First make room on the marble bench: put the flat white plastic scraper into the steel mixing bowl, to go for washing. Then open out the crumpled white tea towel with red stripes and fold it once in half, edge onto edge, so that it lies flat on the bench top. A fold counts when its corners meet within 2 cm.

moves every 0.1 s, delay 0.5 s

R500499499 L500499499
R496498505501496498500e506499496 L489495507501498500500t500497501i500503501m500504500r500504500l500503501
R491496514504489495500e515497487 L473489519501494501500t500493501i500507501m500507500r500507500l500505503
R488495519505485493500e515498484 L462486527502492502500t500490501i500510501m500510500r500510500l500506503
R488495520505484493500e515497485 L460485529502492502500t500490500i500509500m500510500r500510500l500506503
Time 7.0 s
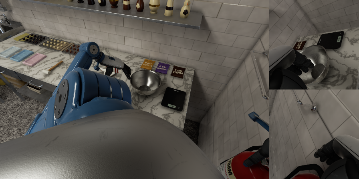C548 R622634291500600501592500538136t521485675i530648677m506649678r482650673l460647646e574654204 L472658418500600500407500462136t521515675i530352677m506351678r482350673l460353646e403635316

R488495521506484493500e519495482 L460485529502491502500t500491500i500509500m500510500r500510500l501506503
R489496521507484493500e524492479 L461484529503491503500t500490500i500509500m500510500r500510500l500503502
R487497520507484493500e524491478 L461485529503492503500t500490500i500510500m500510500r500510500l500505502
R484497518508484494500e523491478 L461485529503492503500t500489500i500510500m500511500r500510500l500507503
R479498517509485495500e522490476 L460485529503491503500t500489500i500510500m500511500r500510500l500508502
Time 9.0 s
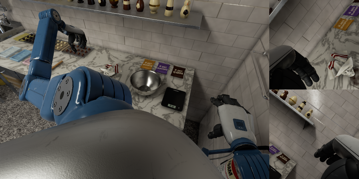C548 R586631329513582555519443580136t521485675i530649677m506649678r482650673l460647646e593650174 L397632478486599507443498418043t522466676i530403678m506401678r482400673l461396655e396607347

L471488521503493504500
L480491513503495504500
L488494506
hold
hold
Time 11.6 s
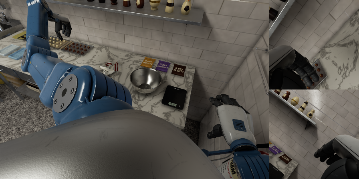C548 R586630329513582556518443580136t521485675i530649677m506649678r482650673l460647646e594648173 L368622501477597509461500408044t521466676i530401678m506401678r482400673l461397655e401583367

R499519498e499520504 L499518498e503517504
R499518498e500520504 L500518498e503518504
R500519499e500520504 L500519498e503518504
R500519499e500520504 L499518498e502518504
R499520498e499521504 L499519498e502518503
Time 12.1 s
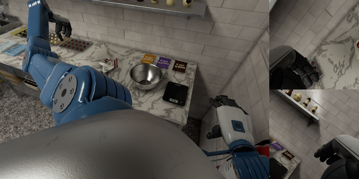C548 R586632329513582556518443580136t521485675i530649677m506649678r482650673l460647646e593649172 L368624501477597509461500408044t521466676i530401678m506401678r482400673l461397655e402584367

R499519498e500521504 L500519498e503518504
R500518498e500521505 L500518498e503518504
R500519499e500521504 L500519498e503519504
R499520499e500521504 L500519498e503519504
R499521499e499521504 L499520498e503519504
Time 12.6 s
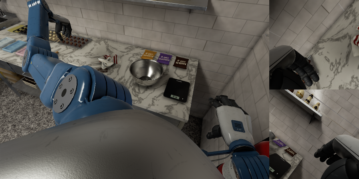C548 R586632329513582556518443580136t521485675i530649677m506649678r482650673l460647646e593649172 L368624501477597509461500408044t521466676i530401678m506401678r482400673l461397655e402584367

R499519498e500521504 L499519498e503518504
R499520498e500521503 L499519498e502519503
R500521498e499522503 L500520498e502519503
R500521499e499522503 L500521498e503520503
R499518499e500520504 L500518498e503519504
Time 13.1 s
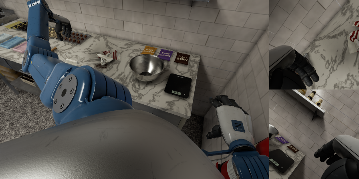C548 R586632329513582556518443580136t521485675i530649677m506649678r482650673l460647646e593648172 L368624501477597509461500408044t521466676i530401678m506401678r482400673l461397655e402584367

R499518499e500520504 L500518499e503518504
R500519498e500520504 L500518499e502518504
R500520498e500521503 L499520498e502519503
R499520498e499521503 L499519498e502519503
R499520499e499521504 L499519498e503519503
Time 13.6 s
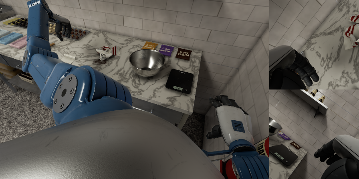C548 R586632329513582556518443580136t521485675i530649677m506649678r482650673l460647646e593649172 L368624501477597509461500408044t521466676i530401678m506401678r482400673l461397655e401584367

R499520499e500521504 L500519498e503519504
R500519499e500521504 L500519498e503519503
R500519498e500521503 L500519499e502519503
R500517498e501520504 L500517499e502518504
R499514499e502519506 L500513498e502517504
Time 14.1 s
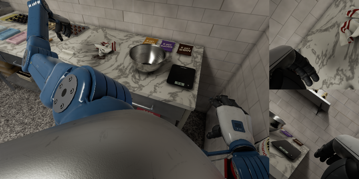C548 R586632329513582556518443580136t521485675i530649677m506649678r482650673l460647646e593649172 L368624501477597509461500408044t521466676i530401678m506401678r482400673l461397655e401583367

R499510499e502514506 L500509498e502512503
R499506499e501508504 L499506498e502506503
Re500503503
hold
hold
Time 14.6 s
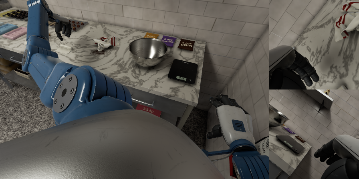C548 R586631329513582556518443580136t521485675i530649677m506649678r482650673l460647646e593648173 L368623501477597509461500408044t521466676i530401678m506401678r482400673l461397655e401583368

R500500499 L500499499
hold
L500500498
L495510497500500499500
L489521496500500497500
L489524496500500497500
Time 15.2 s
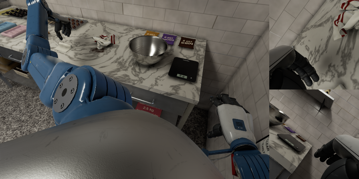C548 R586630329513582556518443580136t521485675i530649677m506649678r482650673l460647646e594649173 L368622501477597509461500408044t521466676i530401678m506401678r482400673l461397655e401584368

L493520497500499498500
L497514498
L499512498500500500500
L500510498
L500509498
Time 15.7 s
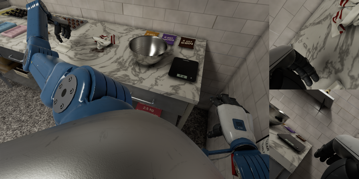C548 R586630329513582556518443580136t521485675i530649677m506649678r482650673l460647646e594649174 L366628500480598509461500408044t521466676i530401678m506401678r482400673l461397655e402584368

L499507498
L500504498
L500501498
hold
hold
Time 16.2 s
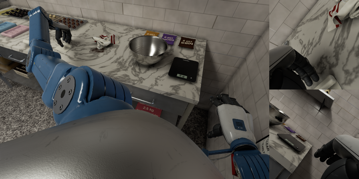C548 R586630329513582556518443580136t521485675i530649677m506649678r482650673l460647646e594649173 L365636500481598508462500408044t521466676i530401678m506401678r482400673l461397655e404586369

hold
hold
L500500498
L500502498
hold
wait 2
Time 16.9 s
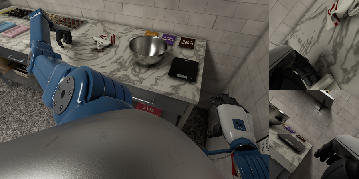C548 R586630329513582556518443580136t521485675i530649677m506649678r482650673l460647646e594649173 L364639500481598508462500408044t521466676i530401678m506401678r482400673l461397655e404587369

L500501499
L500502499
L499502498
R499499499 L499502498
hold
Lt501501501
Lt501499500i500502500m500501500r500502500l500502500
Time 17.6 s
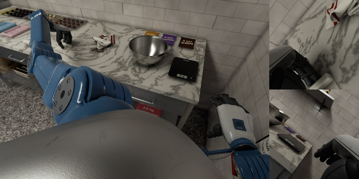C548 R586630329513582556518443580136t521485675i530649677m506649678r482650673l460647646e594649174 L365639500481598508462500408044t521466676i530401678m506401678r482400673l461397655e404587369

L499501498t501495500i500505500m500505500r500505500l500505500
L499500498i500505500l500505500
Li500505500m500505500r500505500l500505500
L499500499t501495500i500501500m500501500r500505500l500505500
Lm500499500r500505500l500505500
Lt501495500r499500500l500505500
Lt501494500r500499500l500506500
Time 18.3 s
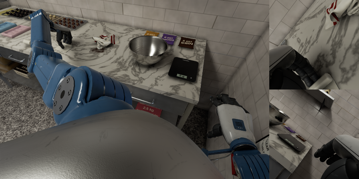C548 R586630329513582556518443580136t521485675i530649677m506649678r482650673l460647646e594649174 L365640500481598507462499408040t521465677i530405678m506404678r482404673l461401655e404587370

Ll500506500
Lt500494500l501506500
Lt500494500l501506500
Lt501494500l500506500
Lt501493500l500505500
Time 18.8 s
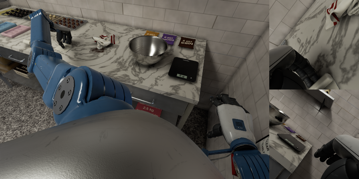C548 R586630329513582556518443580136t521485675i530649677m506649678r482650673l460647646e594649174 L364639500481598508462500408034t521460677i530406678m506405678r482407673l460409655e404587369

Lt501493499l500505500
Lt501492499
Lt501493499
hold
L500497498t501495500
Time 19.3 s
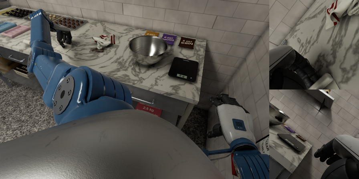C548 R586630329513582556518443580136t521485675i530649677m506649678r482650673l460647646e594649174 L364639500481598508462500408028t520454677i530405678m506405678r482407673l461419655e404587369

L502485498
L507471497t501498499i500503499m500501500r500501500l500488500
L518467494t501492496i500507498m500503499r500502499l500485500
L529472491t502485494i500510498m500505499r500503499
L539478489t502483494i500510498
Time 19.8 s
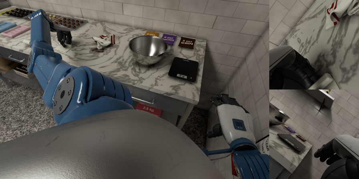C548 R586630329513582556518443580136t521485675i530649677m506649678r482650673l460647646e594649174 L364639500481598508462500408019t520446677i530405678m506405678r482407673l461423655e404587369

L546481488t502485495m500504499
L549482487r500501500
L550482487i499510497m500505498
L549482487e500505497
L549482487
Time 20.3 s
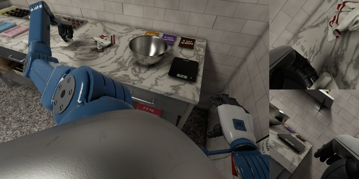C548 R586630329513582556518443580136t521485675i530649677m506649678r482650673l460647646e594649173 L374626498480598509462501408016t521443676i530407678m506406678r482409672l461408655e401590365

L549482487
L550482487
L550482488
L550482488
L550481487e505495509
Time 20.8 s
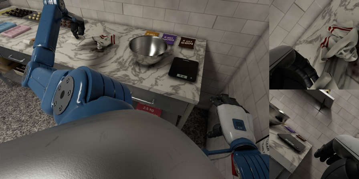C548 R586630329513582556518443580136t521485675i530649677m506649678r482650673l460647646e594649174 L400617491480597509462501408015t521443676i530407678m506406678r482410672l461408655e399598358

L549482487
L549484487
L550486487
L551490487499501499500
L552494487e509493513
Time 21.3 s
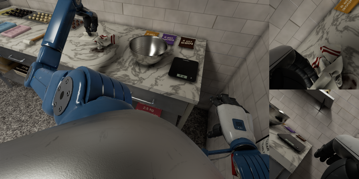C548 R586630329513582556518443580136t521485675i530649677m506649678r482650673l460647646e594649174 L427608485480598509462501408015t521443676i530407678m506406678r482410672l461408655e401600359

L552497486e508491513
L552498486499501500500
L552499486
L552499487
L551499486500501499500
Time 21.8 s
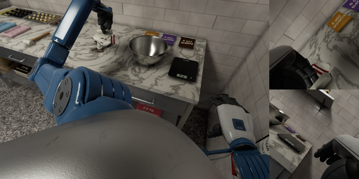C548 R586630329513582556518443580136t521485675i530649677m506649678r482650673l460647646e593649174 L455602478481598509462501408015t521443676i530407678m506406678r482410672l461408655e404598364

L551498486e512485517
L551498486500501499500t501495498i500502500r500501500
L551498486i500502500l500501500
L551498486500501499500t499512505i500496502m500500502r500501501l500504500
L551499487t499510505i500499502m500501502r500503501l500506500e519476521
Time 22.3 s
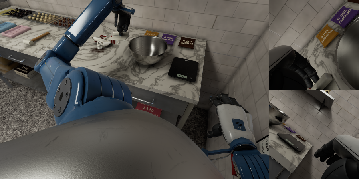C548 R586630329513582556518443580136t521485675i530649677m506649678r482650673l460647646e593649174 L483601472480598509461500408006t522437674i530411677m506409677r482410672l461408655e409593371

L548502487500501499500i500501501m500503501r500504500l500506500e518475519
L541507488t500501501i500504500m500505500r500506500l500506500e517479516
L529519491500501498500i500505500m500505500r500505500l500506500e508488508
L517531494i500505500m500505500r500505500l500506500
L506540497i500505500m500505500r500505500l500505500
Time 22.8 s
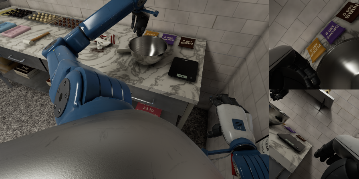C548 R585630329513582556518443580136t521485675i530649677m506649678r482650673l460647646e593649174 L511601465480598509460500408004t522437675i530412677m506410678r482412673l461411655e418584381

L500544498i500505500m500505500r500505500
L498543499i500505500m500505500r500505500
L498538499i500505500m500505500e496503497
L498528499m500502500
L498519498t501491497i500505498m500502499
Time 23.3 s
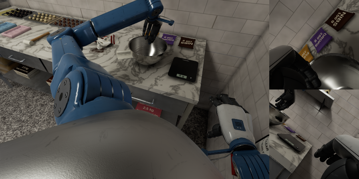C548 R585630329513582556518443580136t521485675i530649677m506649678r482650673l460647646e593649174 L528612461480598509459500409001t521441677i530419678m506418678r482420673l460421655e424575388

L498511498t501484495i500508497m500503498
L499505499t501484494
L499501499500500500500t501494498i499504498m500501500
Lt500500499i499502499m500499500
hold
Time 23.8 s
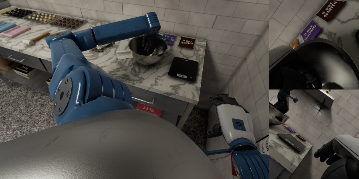C548 R585630329513582556518443580136t521485675i530649677m506649678r482650673l460647646e593649174 L528632460481598509459500409000t521441677i530424679m506424678r482426673l461423655e422578386

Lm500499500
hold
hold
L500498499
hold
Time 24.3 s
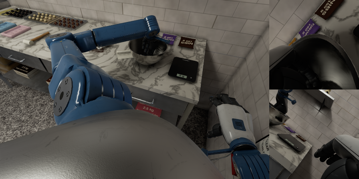C548 R585630329513582556518443580136t521485675i530649677m506649678r482650673l460647646e593649174 L528635460481598509459500409000t521439676i530423678m506425677r482426673l461423655e421579386

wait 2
L500476499t501500500i500500499m500498501r500498500l500498500
L500453499t500511501i500490500m500489501r499488501l499490501
L500442499t500523502i500481501m500480501r500483500l499481500e506490506
L499444498t500525500i500481500m500485499r500479500l501480500e508486508
L494449500500498500500t500516500i500487500m500487500r500485499l501487499
L486458503499496499500l501492499
L473472507498492496500r500497500
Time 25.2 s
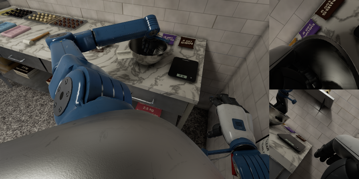C548 R585630329513582556518443580136t521485675i530649677m506649678r482650673l460647646e593649174 L528632460481598509459500409000t521440676i530423678m506424677r482425673l461422655e422579386

L461484511498488494500
L452492513498485493500e487519486
L449496514498483493500e486518485
L449498514498483493500e488519485
L450500513499483493500e490519485
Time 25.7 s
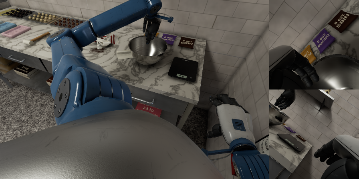C548 R585630329513582556518443580136t521485675i530649677m506649678r482650673l460647646e593649174 L525605462483598509461501408045t521467677i530401678m506401678r482400672l461399655e423577387

L453504512499483493500e491519485
L456510511500483494500e491518485
L463517509500484494500
L471522507501486495500
L482529504501491497500
